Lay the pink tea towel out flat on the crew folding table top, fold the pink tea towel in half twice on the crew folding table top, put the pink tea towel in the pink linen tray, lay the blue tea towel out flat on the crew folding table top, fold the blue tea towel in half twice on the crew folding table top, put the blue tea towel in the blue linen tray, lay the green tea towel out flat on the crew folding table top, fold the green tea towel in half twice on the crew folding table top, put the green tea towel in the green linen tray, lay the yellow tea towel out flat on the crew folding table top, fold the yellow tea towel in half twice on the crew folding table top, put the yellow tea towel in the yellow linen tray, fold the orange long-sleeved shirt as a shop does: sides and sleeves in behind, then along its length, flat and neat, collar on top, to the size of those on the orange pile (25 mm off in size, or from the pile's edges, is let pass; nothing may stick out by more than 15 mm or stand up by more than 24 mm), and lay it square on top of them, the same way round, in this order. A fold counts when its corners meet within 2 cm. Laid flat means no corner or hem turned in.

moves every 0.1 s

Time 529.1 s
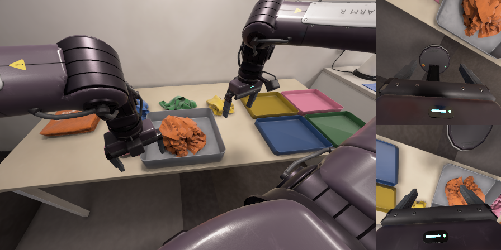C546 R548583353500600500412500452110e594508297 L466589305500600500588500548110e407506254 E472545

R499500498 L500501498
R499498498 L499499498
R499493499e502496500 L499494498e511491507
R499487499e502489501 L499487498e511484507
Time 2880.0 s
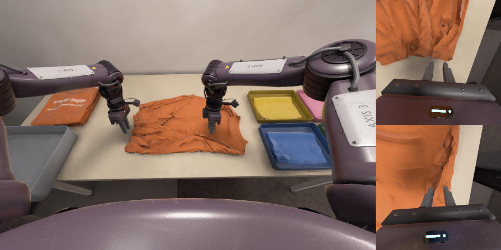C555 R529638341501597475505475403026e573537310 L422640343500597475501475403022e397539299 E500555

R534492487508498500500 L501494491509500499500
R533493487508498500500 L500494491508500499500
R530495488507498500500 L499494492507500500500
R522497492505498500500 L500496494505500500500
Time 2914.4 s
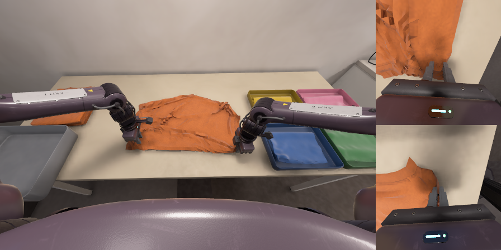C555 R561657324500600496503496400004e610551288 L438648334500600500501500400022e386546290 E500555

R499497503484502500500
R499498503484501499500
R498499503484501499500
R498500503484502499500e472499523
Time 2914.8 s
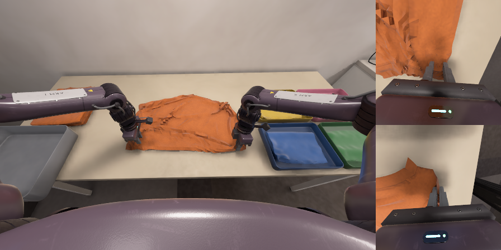C555 R561656326501596472501472404004e600552297 L438648334500600500501500400022e386546290 E500555

R499502503484502499500e467498523
R500502503485502499500e464500522
R500503503485501499500e459504521
R499503503487501499500e458507518
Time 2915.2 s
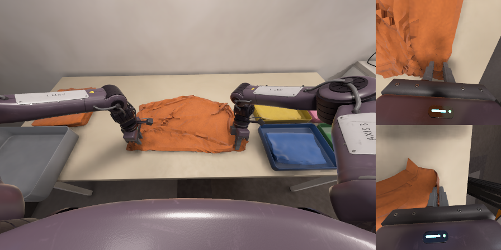C555 R562658327500588452498452412004e583554307 L438650334500600500501500400022e386547290 E500555

R499502502491501499500e468508512
R499500501495501499500e478505507
R500501498497500500500e489505503
hold
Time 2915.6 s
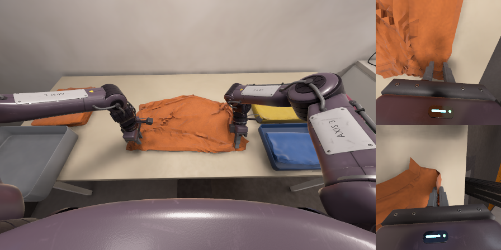C555 R562658328500581441497442419004e573555311 L438649334500600500501500400022e387546290 E500555

hold
hold
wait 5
R499500498
R499500498500500500511
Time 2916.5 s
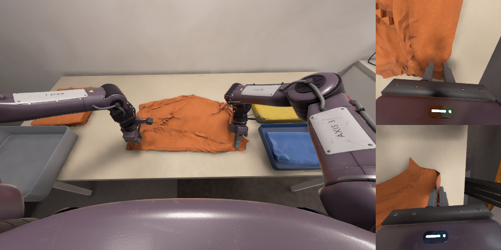C555 R562658328500581441497441419004e573555311 L438649334500600500501500400022e386546290 E500555

R499499498
R499498498
Re500495500
hold
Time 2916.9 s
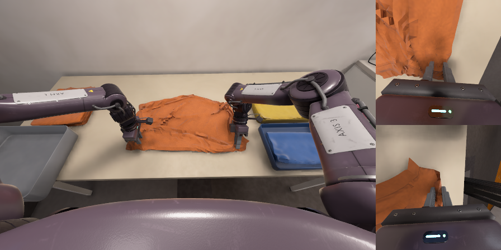C555 R562657328500581441497441419015e573553311 L438649334500600500501500400022e386546290 E500555

hold
hold
R499500498
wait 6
R499497501
